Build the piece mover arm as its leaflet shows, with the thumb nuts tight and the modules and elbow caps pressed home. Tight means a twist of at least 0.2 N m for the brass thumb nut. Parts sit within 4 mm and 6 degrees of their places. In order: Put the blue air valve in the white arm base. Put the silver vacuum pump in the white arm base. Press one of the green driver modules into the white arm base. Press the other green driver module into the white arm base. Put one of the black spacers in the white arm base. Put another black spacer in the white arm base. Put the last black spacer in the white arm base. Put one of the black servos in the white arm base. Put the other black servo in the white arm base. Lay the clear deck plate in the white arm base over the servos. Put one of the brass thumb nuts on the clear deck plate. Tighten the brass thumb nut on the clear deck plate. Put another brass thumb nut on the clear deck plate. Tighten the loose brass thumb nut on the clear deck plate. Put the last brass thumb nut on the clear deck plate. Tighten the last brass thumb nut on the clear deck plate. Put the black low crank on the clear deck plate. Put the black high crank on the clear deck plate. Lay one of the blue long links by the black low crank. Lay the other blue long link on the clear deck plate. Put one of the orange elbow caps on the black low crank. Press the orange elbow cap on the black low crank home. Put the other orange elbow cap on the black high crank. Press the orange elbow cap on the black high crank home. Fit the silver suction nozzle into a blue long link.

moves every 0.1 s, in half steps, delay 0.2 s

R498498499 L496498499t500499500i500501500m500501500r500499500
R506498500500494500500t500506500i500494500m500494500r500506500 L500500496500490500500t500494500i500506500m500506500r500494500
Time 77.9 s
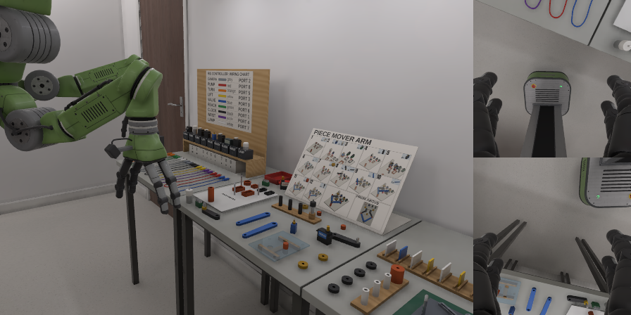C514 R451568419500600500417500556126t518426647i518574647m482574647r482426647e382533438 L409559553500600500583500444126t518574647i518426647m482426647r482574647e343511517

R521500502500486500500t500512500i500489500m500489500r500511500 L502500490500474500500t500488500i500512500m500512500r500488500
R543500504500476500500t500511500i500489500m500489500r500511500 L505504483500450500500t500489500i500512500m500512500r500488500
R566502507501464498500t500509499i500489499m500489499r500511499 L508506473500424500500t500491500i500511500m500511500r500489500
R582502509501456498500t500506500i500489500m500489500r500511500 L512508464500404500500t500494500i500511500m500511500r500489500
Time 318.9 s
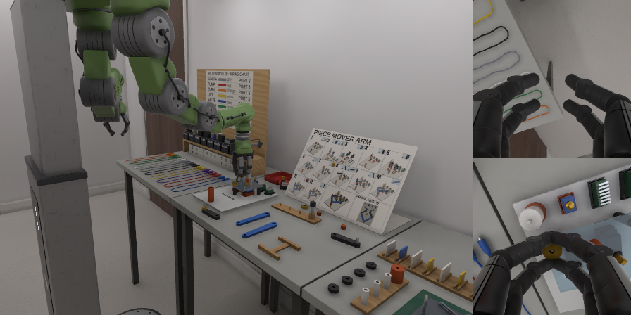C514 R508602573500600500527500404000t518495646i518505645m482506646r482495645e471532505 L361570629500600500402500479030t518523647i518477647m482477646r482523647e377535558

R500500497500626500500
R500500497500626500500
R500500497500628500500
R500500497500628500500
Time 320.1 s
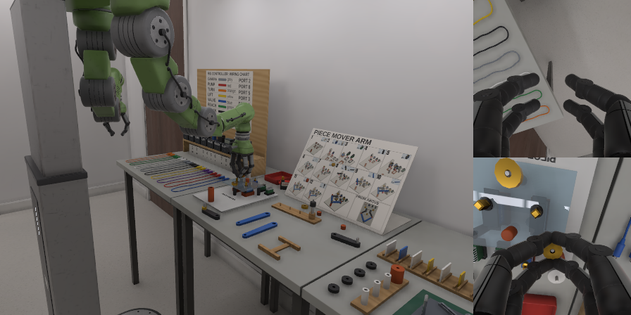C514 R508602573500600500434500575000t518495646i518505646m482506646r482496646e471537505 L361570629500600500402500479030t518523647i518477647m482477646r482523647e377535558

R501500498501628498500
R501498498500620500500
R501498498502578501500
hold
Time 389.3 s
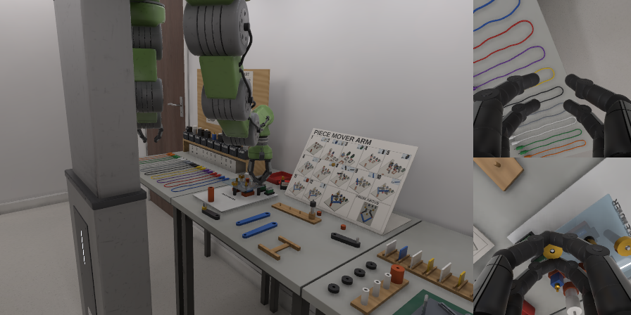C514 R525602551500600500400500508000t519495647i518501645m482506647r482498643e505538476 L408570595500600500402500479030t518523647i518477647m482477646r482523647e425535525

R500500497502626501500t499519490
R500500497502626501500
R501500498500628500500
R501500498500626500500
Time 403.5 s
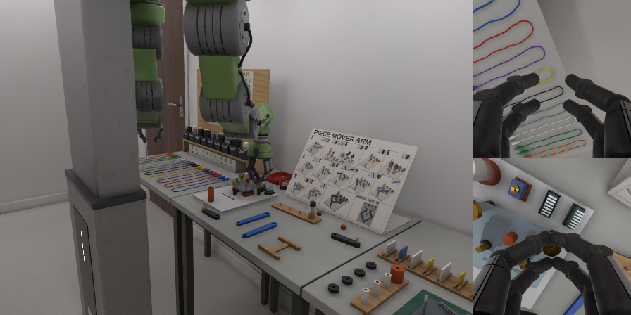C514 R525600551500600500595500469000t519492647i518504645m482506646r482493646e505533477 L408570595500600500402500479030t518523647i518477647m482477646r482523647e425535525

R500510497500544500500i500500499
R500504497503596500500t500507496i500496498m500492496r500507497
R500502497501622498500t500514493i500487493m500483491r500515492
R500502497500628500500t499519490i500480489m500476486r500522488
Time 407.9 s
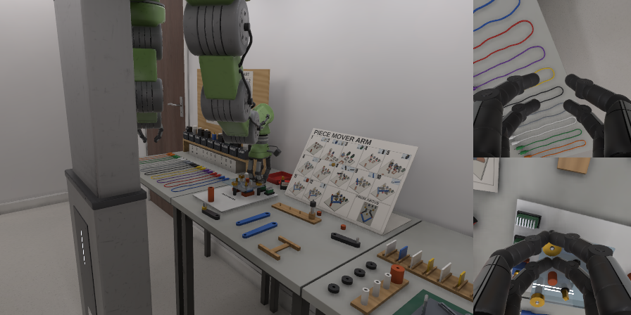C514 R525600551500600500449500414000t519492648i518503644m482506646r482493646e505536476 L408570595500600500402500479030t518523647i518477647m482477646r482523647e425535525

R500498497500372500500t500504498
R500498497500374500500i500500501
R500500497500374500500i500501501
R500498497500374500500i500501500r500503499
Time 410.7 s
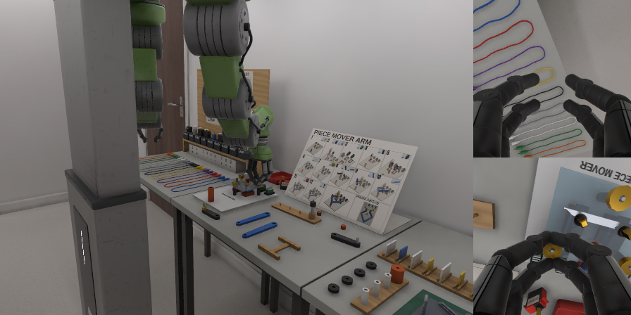C514 R525602551500600500427500568000t519494647i518503645m482506646r482496645e505538477 L408570595500600500402500479030t518523647i518477647m482477646r482523647e425535525

R500498497500626500500
R501498498500618500500m500475486
R501500498500578500500
Rt499518491i500482491m500478489r500518491
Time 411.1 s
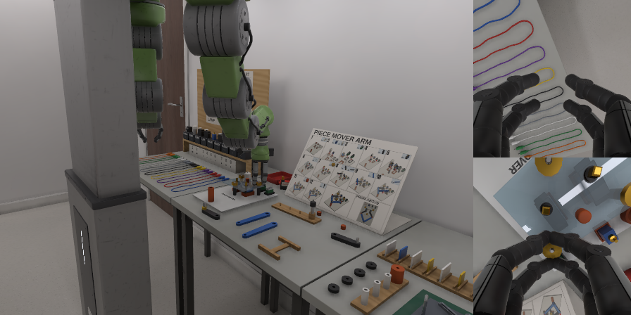C514 R525602551500600500507500600000t519493648i518503645m482506646r482496645e505539476 L408570595500600500402500479030t518523647i518477647m482477646r482523647e425535525

Rt499516492i500484492m500481490r500516492
Rt500518491i500482491m500479489r500518491
R500498497t500520489i500478488m500475486r500522488
R500480497
R500462497500494500500i500479488m500476486r500521488
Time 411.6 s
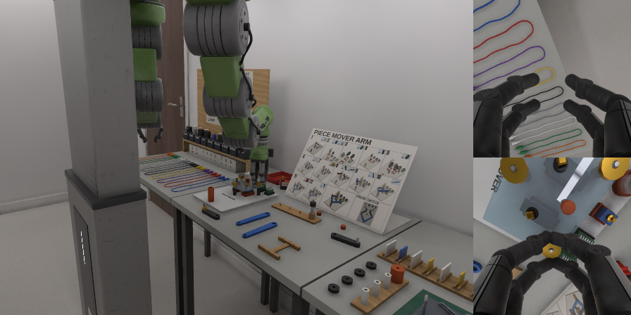C514 R525602552500600500530500595000t519493648i518503645m482506646r482495646e505539477 L408570595500600500402500479030t518523647i518477647m482477646r482523647e425535525

R502454501500464500500t500511493i500488493m500485491r500513492
R502462504500430500500t500496498i500506500m500504498r500495499
R506484509500400500500t500485499i500519502m500517500r500483501
R507508510500384500500t500485500i500520502m500518501r500482502
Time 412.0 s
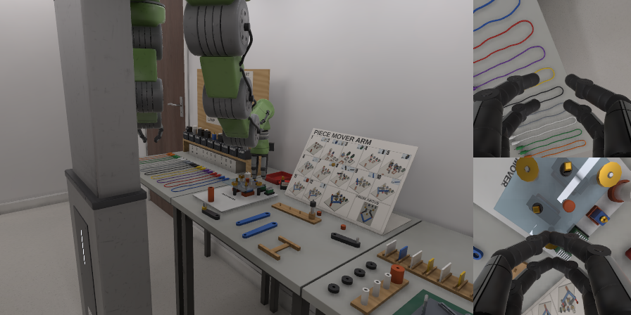C514 R525595552500600500514500599000t519493647i518503645m482505646r482495645e505538477 L408570595500600500402500479030t518523647i518477647m482477646r482523647e425535525

R507520510500382500500i500516502
R507520508500392500500t500495500
R505514506500416500500
R503508502500442500500r500499500
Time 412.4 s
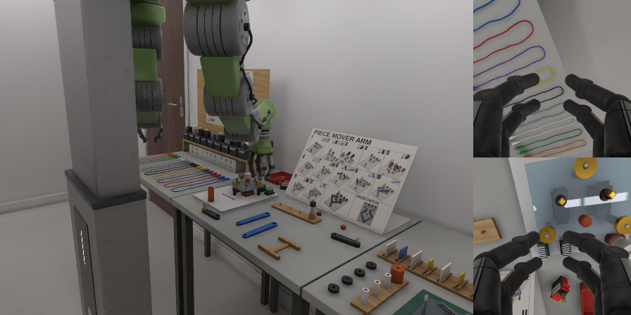C514 R527597554500600500440500580028t519478647i518522646m482522646r482478647e506536479 L408570596500600500402500479030t518523647i518477647m482477646r482523647e425535525

R500502500501470498500
hold
R500498497
R500498497500500500500
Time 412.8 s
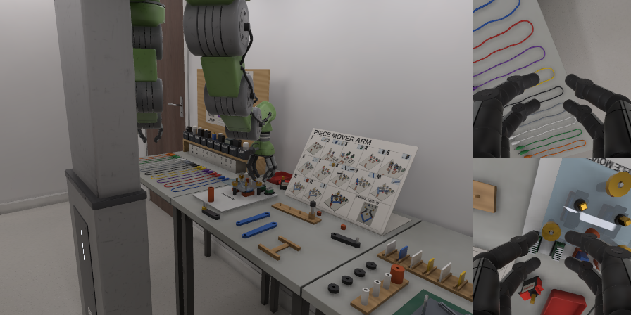C514 R527599555500600500415500553030t519477646i518523647m482524647r482476647e506534481 L408570595500600500402500479030t518523647i518477647m482477646r482523647e425535525

hold
R500500497
R500506497
R500512497
R498516496
R498518496502498501500
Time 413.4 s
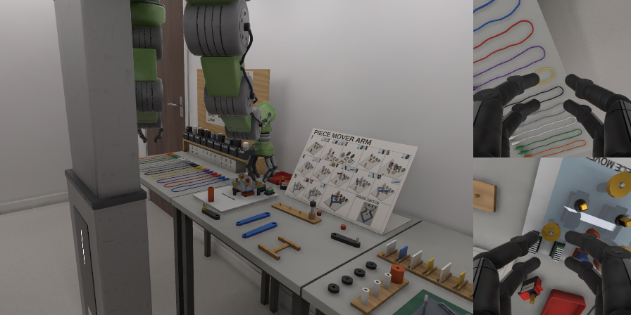C514 R527599555501600500415500553030t519477646i518523647m482524647r482476647e506534481 L408570595500600500402500479030t518523647i518477647m482477646r482523647e425535525

R498512496
hold
hold
hold
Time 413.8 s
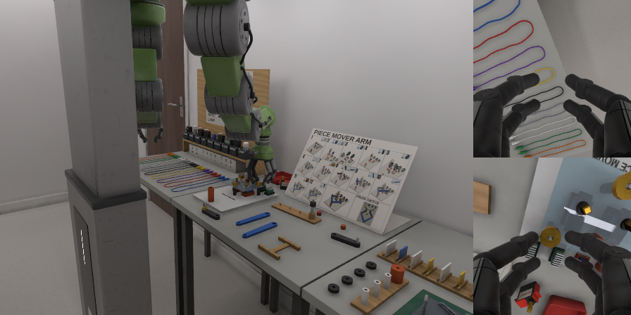C514 R527603555500600500415500552030t519477646i518523647m482524647r482476647e506535481 L408570595500600500402500479030t518523647i518477647m482477646r482523647e425535525

Rt500505500i500495500m500495500r500506500
hold
Rt500505500i500495500m500495500
Rt500499500i500495500m500495500r500506500
Ri500495500m500495500r500506500
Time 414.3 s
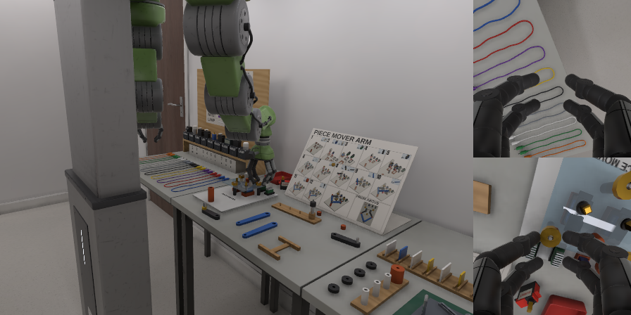C514 R527603555500600500415500552024t519480647i518520647m482520647r482481647e506535481 L408570595500600500402500479030t518523647i518477647m482477646r482523647e425535525

Ri500499500m500495500r500506500
Rm500495500r500506500
Rm500495500r500506500
Ri500501500m500495500r500506500
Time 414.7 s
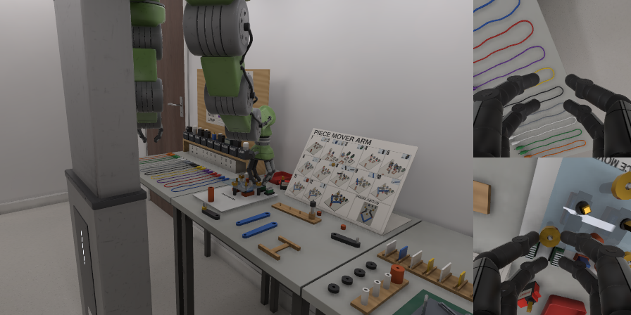C514 R527603555500600500415500552023t519478647i518517647m482515647r482487647e506535481 L408570595500600500402500479030t518523647i518477647m482477646r482523647e425535525

Rm500495500r500506500
Rm500495500
Rm500495500
Rt500506498i500492497m500493497r500508496
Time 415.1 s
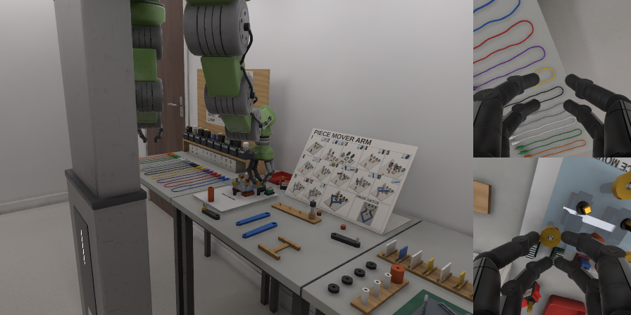C514 R527603555500600500415500552024t519478647i518518647m482509647r482494647e506535481 L408570595500600500402500479030t518523647i518477647m482477646r482523647e425535525

Rt500515494i500478491m500480489r500521488
Rt500524489i500467482m500470479r500533477
Rt500525488i500465480m500467477r500535475
Ri500465480r500534476
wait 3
R502496497500520500500
R505496494500538500500
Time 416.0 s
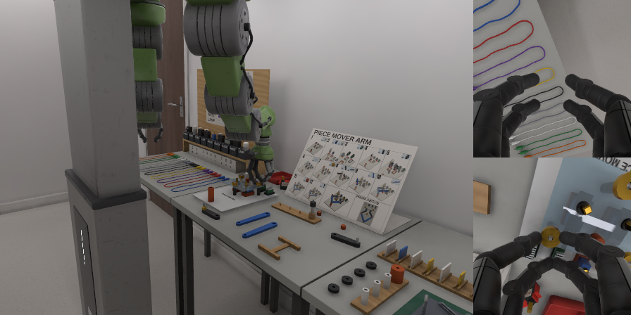C514 R527603555500600500415500553018t519481645i518516646m482505645r482496646e506535480 L408570595500600500402500479030t518523647i518477647m482477646r482523647e425535525

R506496492500548500500
R506498492500546500500
R502498494500530500500
R501496496
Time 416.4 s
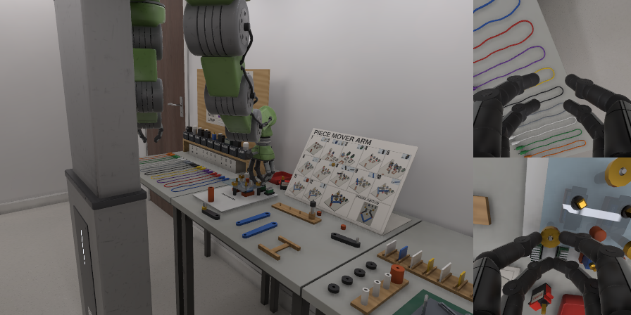C514 R528603555500600500428500569018t518481645i518516646m482505645r482496646e507535480 L408570596500600500402500479030t518523647i518477647m482477646r482523647e425535525

hold
hold
hold
hold
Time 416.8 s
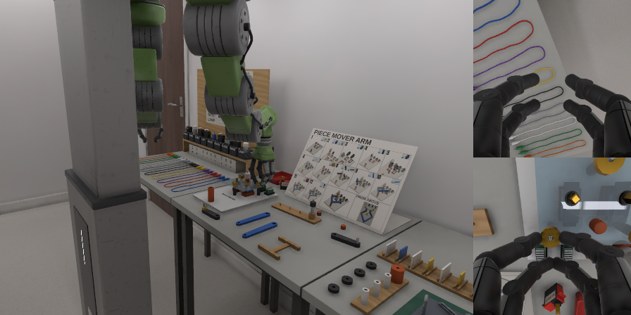C514 R528603554500600500437500578018t518481645i518516646m482505645r482496646e507536480 L408570596500600500402500479030t518523647i518477647m482477646r482523647e425535525

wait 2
R501494496500516500500
R502494494500528500500
R503496492500534500500
R503496492500532500500
R502496494500522500500
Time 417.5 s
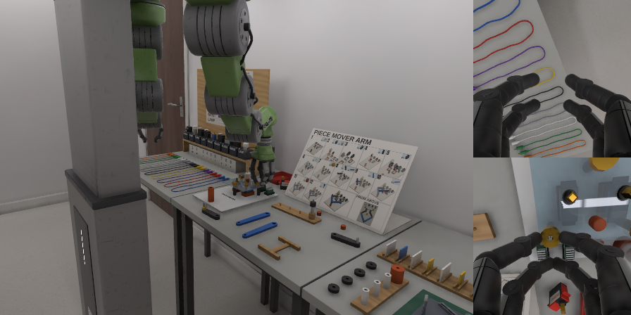C514 R528603554500600500445500584018t518481645i518516646m482505645r482496646e507536479 L408570596500600500402500479030t518523647i518477647m482477646r482523647e425535525

hold
hold
R500496493500524500500
R502496491500544500500
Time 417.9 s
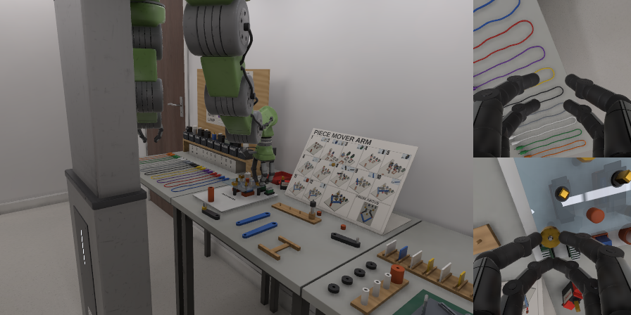C514 R529603554500600500458500591018t518481645i518516646m482505645r482496646e507536479 L408570595500600500402500479030t518523647i518477647m482477646r482523647e425535525

R502496491500536500500
hold
R500496497500504500500
hold
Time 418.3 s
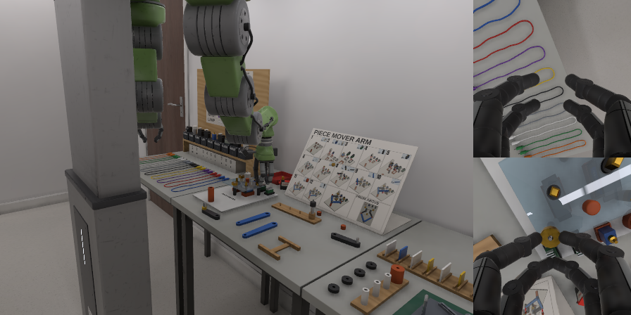C514 R529603553500600500477500597018t518481645i518516646m482505645r482496646e507537478 L408570595500600500402500479030t518523647i518477647m482477646r482523647e425535525

hold
R500496493502524501500
R500496490502544501500t501524489i499466480
R500496490500536500500i499466480
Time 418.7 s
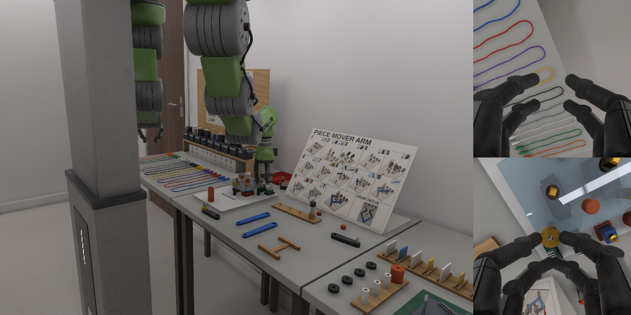C514 R529603553501600500479500598018t518481645i518516646m482505645r482496646e507537478 L408570595500600500402500479030t518523647i518477647m482477646r482523647e425535525

R499496494500516500500i499465480
Ri498465480
Ri498465480
R500496497499506502500i498465480
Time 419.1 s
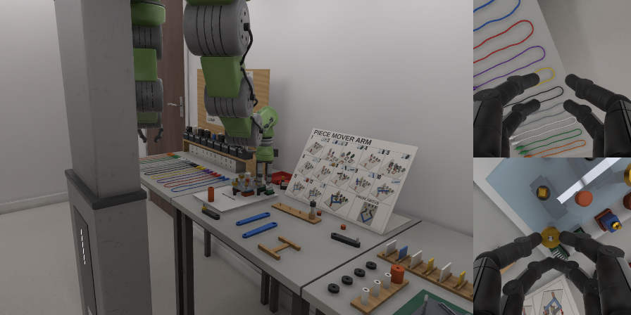C514 R529603552501600500499500600018t518481646i518516646m482505645r482496646e507538477 L408570596500600500402500479030t518523647i518477647m482477646r482523647e425535525

R500496493499526502500i498465480
R500496490500542500500i498465480
R499496492501534498500i498465481
Ri498465481
Ri498465481
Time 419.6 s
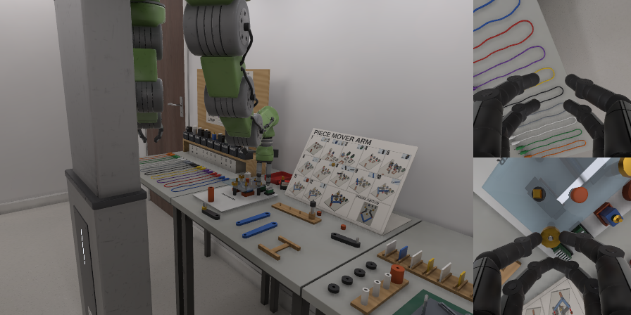C514 R529603551500600500513500599018t518481646i518516646m482505645r482496646e507539477 L408570596500600500402500479030t518523647i518477647m482477646r482523647e425535525

Ri498465480
Rt501518492i498472486m500475485r500527483
Rt500506498i499490497m500491496r500510496
Rt500499500i500501500m500501500r500499500
Rt500499500i500501500m500501500r500499500
Rt501499500i500502500m500501500r500498500
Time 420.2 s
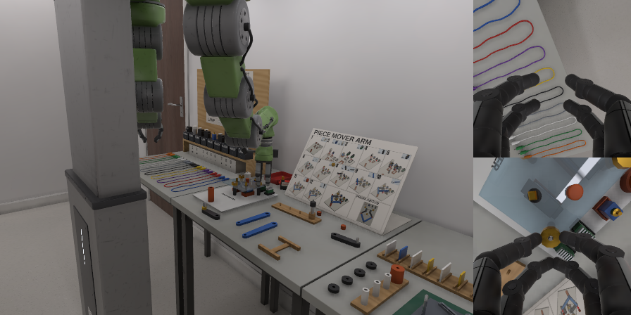C514 R529603551501600500519500598019t517481646i518516646m482506646r482496646e507539476 L408570596500600500402500479030t518523647i518477647m482477646r482523647e425535525

Rt500498500i500502500m500501500r500498500
Rt501494500i500505500m500507500r500494500
Rt501492500i500506500m500514500r500487500
Rt501495500i500504500m500514500r500485500
Rt500500501i500501500
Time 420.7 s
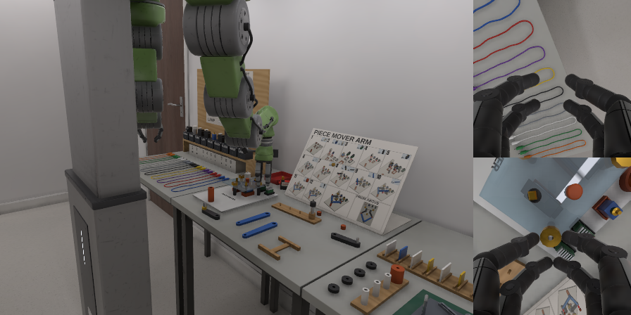C514 R529602551501600500520500598027t517477646i518520647m482509646r482492647e507539476 L408570595500600500402500479030t518523647i518477647m482477646r482523647e425535525

Rt500503501
Rt500504500r500497500
Rt500503500
hold
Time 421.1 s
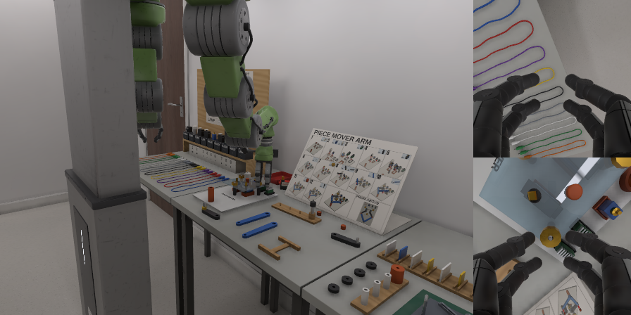C514 R529602551501600500520500598034t518473647i518524647m482523646r482478647e507539476 L408570595500600500402500479030t518523647i518477647m482477646r482523647e425535525

hold
hold
hold
R500500497
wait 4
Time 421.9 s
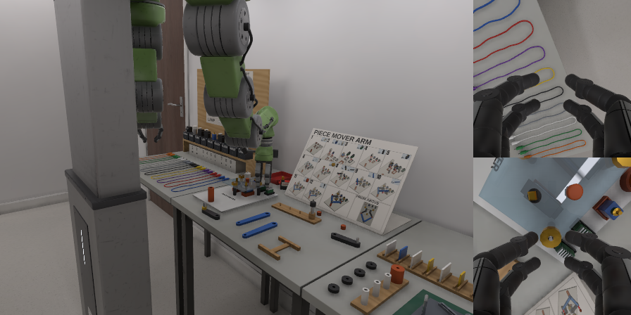C514 R529603551501600500520500598031t518476647i518524647m482523646r482477647e507539476 L408570595500600500402500479030t518523647i518477647m482477646r482523647e425535525

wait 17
R501478496
R503458490502502501500m500501501
R517444471502506501500
R534448443499510502500
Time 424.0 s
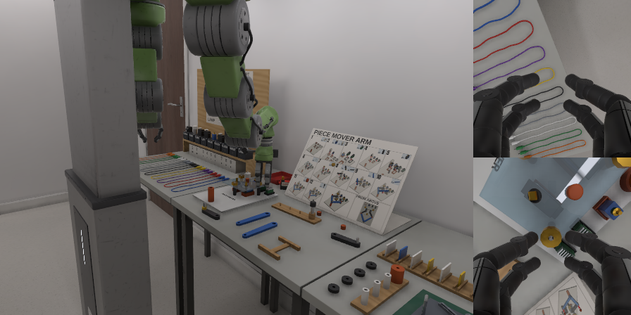C514 R529601551500600500520500598031t518476647i518524647m482523646r482477647e507539476 L408570595500600500402500479030t518523647i518477647m482477646r482523647e425535525

R553466414497514500500
R564490396497518500500
R572504386497520500500
R573506385499522502500
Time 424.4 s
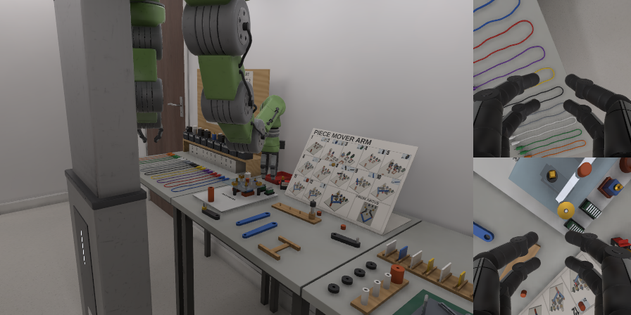C514 R535592541500600501526499597031t518476647i518524647m482524647r482477647e508542469 L408570596500600500402500479030t518523647i518477647m482477646r482523647e425535525

R572504386497522500500
R572506386498520499500
R572506386498520499500
R570506385497520500500
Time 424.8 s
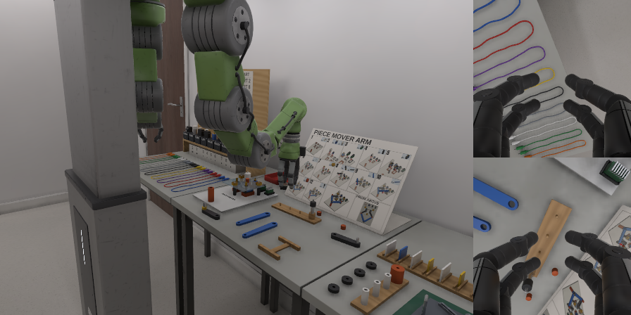C514 R550592518499600501540499592031t518476647i518524647m482524647r482477647e510548454 L408570595500600500402500479030t518523647i518477647m482477646r482523647e425535525

R570504385497520500500
R573506385497520500500
R572506386498520499500
R572506386498520499500
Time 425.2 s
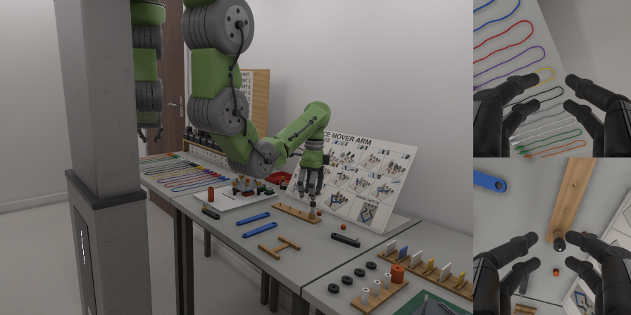C514 R565593495499600501552500585031t518476647i518524647m482524647r482477647e511550443 L408570595500600500402500479030t518523647i518477647m482477646r482523647e425535525

R566512394498520499500
R557522405497518500500
R539540432497512500500
R524554458498506499500
